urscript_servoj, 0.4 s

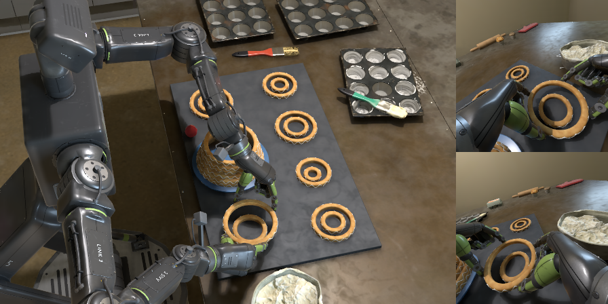R joints 56 95 -97 135 -19 -26 158, 381 -275 857, 37 67 -64, 88 -47 1, 58, tips 13 -3 125, 14 95 126, 6 45 67, -10 42 59, -22 41 53. L joints 78 8 -92 95 50 -53 78, 434 -176 862, -17 -34 -92, -89 46 -1, 57, tips 11 3 125, 13 -94 126, 6 -44 66, -10 -42 59, -21 -41 54. Torso joints 363. Base. Camera 131 -1134 2288, 15 62 -77, 97 -23 0
servoj([0.9859, 1.6618, -1.6932, 2.3589, -0.3382, -0.4583, 2.7626]) # right
rq_move(101) # right
set_thumb([0.013, -0.003, 0.125]) # right
set_index([0.014, 0.095, 0.126]) # right
set_middle([0.006, 0.045, 0.067]) # right
set_ring([-0.010, 0.042, 0.059]) # right
set_little([-0.022, 0.041, 0.053]) # right
servoj([1.3629, 0.1429, -1.6119, 1.6663, 0.8664, -0.9206, 1.3621]) # left
rq_move(105) # left
set_thumb([0.011, 0.003, 0.125]) # left
set_index([0.013, -0.094, 0.126]) # left
set_middle([0.006, -0.044, 0.066]) # left
set_ring([-0.010, -0.042, 0.059]) # left
set_little([-0.021, -0.041, 0.054]) # left
set_torso([0.363])
set_base([0.000, 0.000, 0.0000])

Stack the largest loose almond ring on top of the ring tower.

servoj([0.9891, 1.6636, -1.6716, 2.3763, -0.2915, -0.4654, 2.7292]) # right
rq_move(141) # right
set_thumb([0.018, 0.002, 0.126]) # right
set_index([0.015, 0.092, 0.127]) # right
set_middle([0.006, 0.044, 0.067]) # right
set_ring([-0.011, 0.042, 0.058]) # right
set_little([-0.021, 0.041, 0.054]) # right
servoj([1.3713, 0.1413, -1.6033, 1.6747, 0.8823, -0.9251, 1.3593]) # left
rq_move(146) # left
set_thumb([0.016, 0.000, 0.126]) # left
set_index([0.015, -0.089, 0.126]) # left
set_ring([-0.010, -0.041, 0.060]) # left
set_little([-0.021, -0.040, 0.054]) # left
